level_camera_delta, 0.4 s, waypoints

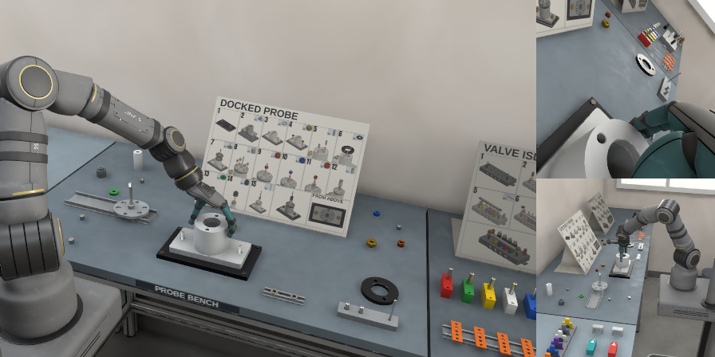R -68 660 950, 0 100 -1, 96 0 -29, 81, tips 12 -10 103, 18 89 104, 3 87 106. Base. Camera 1592, 5 48 87, 100 -9 0

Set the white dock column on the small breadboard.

R500423500501501499499t500501501i500499500m500502500 B500500500
